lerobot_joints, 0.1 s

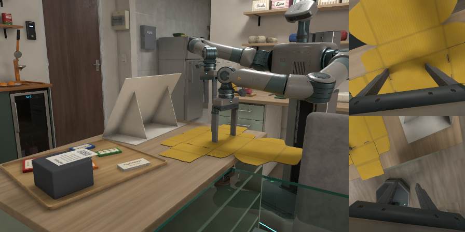R joints 116 56 -115 129 100 -75 75, 471 -264 108, 1 8 -100, -12 -99 -8, 61. L joints 77 15 -75 79 75 -98 161, 677 44 16, 1 0 -100, 99 17 1, 126. Torso joints 580. Base. Camera 1507 824 345, -57 -79 -21, -81 59 0
{"right_j1.pos": 115.5, "right_j2.pos": 56.3, "right_j3.pos": -114.5, "right_j4.pos": 128.7, "right_j5.pos": 99.9, "right_j6.pos": -74.9, "right_j7.pos": 75.2, "right_grip.pos": 47, "left_j1.pos": 76.5, "left_j2.pos": 15.3, "left_j3.pos": -74.9, "left_j4.pos": 79.1, "left_j5.pos": 74.5, "left_j6.pos": -98.1, "left_j7.pos": 160.7, "left_grip.pos": 99, "t1.pos": 580.1, "forward.pos": 0.0, "left.pos": 0.0, "turn_left.pos": 0.0}

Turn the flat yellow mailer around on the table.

{"right_j1.pos": 115.5, "right_j2.pos": 56.3, "right_j3.pos": -114.6, "right_j4.pos": 128.7, "right_j5.pos": 99.9, "right_j6.pos": -74.9, "right_j7.pos": 75.2, "right_grip.pos": 47, "left_j1.pos": 75.7, "left_j2.pos": 16.8, "left_j3.pos": -76.2, "left_j4.pos": 88.1, "left_j5.pos": 75.7, "left_j6.pos": -98.9, "left_j7.pos": 160.2, "left_grip.pos": 100, "t1.pos": 580.2, "forward.pos": -0.1, "left.pos": 0.0, "turn_left.pos": 0.0}
